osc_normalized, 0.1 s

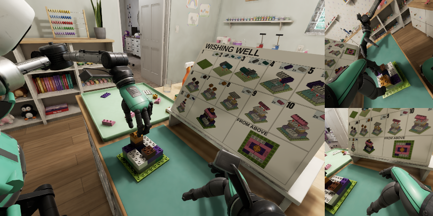R 463 -292 64, 0 70 -72, 100 0 0, 96, tips 15 -12 123, 21 106 124, 4 106 125, -13 107 122, -28 104 102. L 433 -59 108, 1 -2 -100, -2 100 -2, 40, tips 15 -20 124, 24 -74 126, 7 -74 125, -10 -40 65, -22 -39 58. Camera 222 -382 393, 63 62 -48, 72 -70 4

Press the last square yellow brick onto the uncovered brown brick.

[0.000, 0.000, 0.000, 0.000, 0.000, 0.000, -1.00, 0.000, 0.000, 0.000, 0.000, 0.000, 0.000, 0.000, 0.000, 0.000, 0.000, 0.000, 0.000, 0.000, 0.000, 0.000, 0.032, 0.058, 0.009, 0.000, 0.000, 0.000, 0.16, 0.000, 0.000, 0.000, 0.000, 0.000, 0.000, 0.000, 0.000, 0.000, 0.000, 0.000, 0.000, 0.000, 0.000, 0.000]
